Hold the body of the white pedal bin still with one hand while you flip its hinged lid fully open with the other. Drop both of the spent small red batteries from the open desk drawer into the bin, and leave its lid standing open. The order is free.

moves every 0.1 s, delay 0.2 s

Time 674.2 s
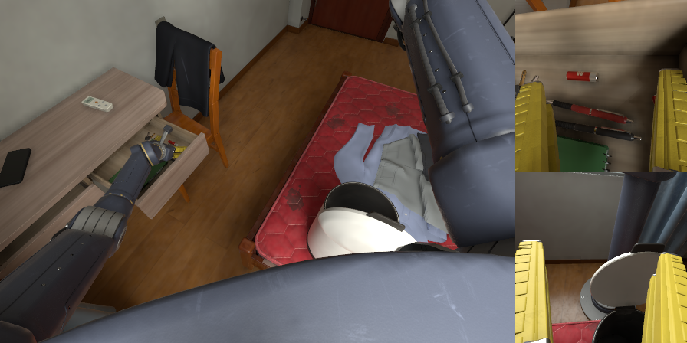C557 R608602301442523422420500560110e571542360 L407702413509568573593520470110e410629291

hold
hold
hold
L499502499
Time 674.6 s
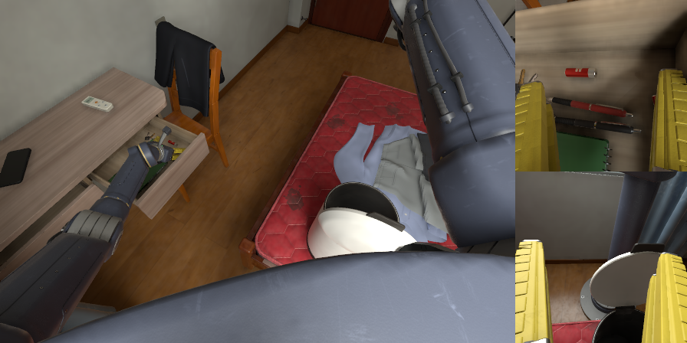C557 R608602301442523422420500560110e571542360 L407702412510568573593520468110e408630289

L499502498
L497502495
L496502493
L495502491
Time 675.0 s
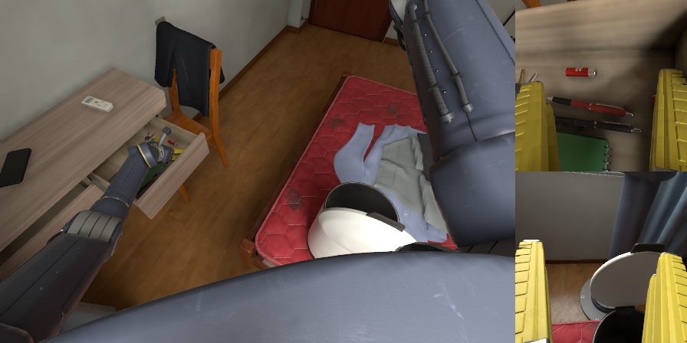C557 R608602301442523422420500560110e571542360 L406702411510568573593520468110e407631288

L494502490
L494502489
L493502489
L493502488
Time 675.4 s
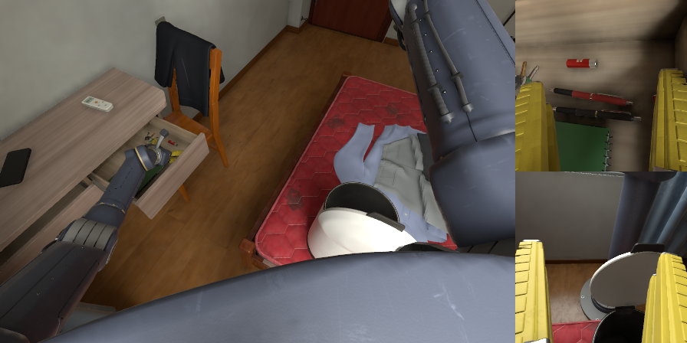C557 R608602301442523422420500560110e571542360 L405702408510568573593520468110e405632285

L493502487
L493502487
L493502488
L494502489
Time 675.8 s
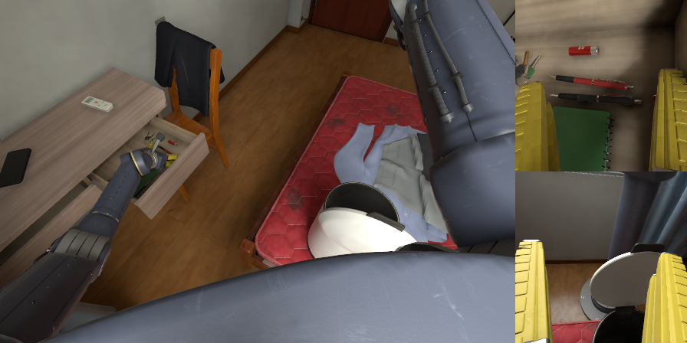C557 R608602301442523422420500560110e571542360 L402702403510568573593520468110e401635279

L493502489
L494502490
L496502492
hold
